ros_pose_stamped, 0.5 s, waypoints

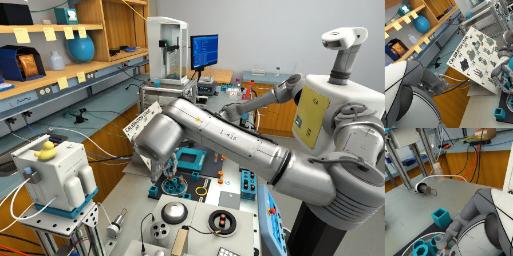R 718 50 64, -28 71 -65, 94 35 -2, 5, tips 16 35 134, 17 63 136, 7 48 67, -11 47 60. L 726 335 351, 13 -23 -96, -50 83 -26, 104, tips 9 10 133, 25 -112 135, 6 -113 135, -11 -113 131. Base. Camera 577 830 731, 4 -89 -46, -100 -6 3
right_pose: {position: {x: 0.7179, y: 0.0499, z: 0.0641}, orientation: {x: -0.522, y: -0.742, z: -0.233, w: 0.350}}
right_gripper: {position: 0.0047}
right_thumb: {thumb_x: 0.0160, thumb_y: 0.0349, thumb_z: 0.1342}
right_index: {index_x: 0.0174, index_y: 0.0632, index_z: 0.1361}
right_middle: {middle_x: 0.0071, middle_y: 0.0485, middle_z: 0.0674}
right_ring: {ring_x: -0.0108, ring_y: 0.0470, ring_z: 0.0603}
left_pose: {position: {x: 0.7256, y: 0.3355, z: 0.3511}, orientation: {x: -0.264, y: 0.955, z: -0.129, w: 0.033}}
left_gripper: {position: 0.1037}
left_thumb: {thumb_x: 0.0088, thumb_y: 0.0100, thumb_z: 0.1331}
left_index: {index_x: 0.0249, index_y: -0.1124, index_z: 0.1349}
left_middle: {middle_x: 0.0065, middle_y: -0.1127, middle_z: 0.1353}
left_ring: {ring_x: -0.0114, ring_y: -0.1132, ring_z: 0.1313}
base: {forward: 0.0000, left: 0.0000, turn_left: 0.000}

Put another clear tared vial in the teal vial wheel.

right_pose: {position: {x: 0.7180, y: 0.0499, z: 0.0642}, orientation: {x: -0.522, y: -0.742, z: -0.233, w: 0.350}}
right_gripper: {position: 0.0109}
right_thumb: {thumb_x: 0.0148, thumb_y: 0.0302, thumb_z: 0.1337}
right_index: {index_x: 0.0162, index_y: 0.0689, index_z: 0.1356}
right_middle: {middle_x: 0.0071, middle_y: 0.0485, middle_z: 0.0684}
right_ring: {ring_x: -0.0108, ring_y: 0.0465, ring_z: 0.0613}
left_thumb: {thumb_x: 0.0088, thumb_y: 0.0099, thumb_z: 0.1331}
left_index: {index_x: 0.0249, index_y: -0.1125, index_z: 0.1348}
left_middle: {middle_x: 0.0064, middle_y: -0.1126, middle_z: 0.1353}
base: {forward: 0.0000, left: -0.0002, turn_left: 0.000}
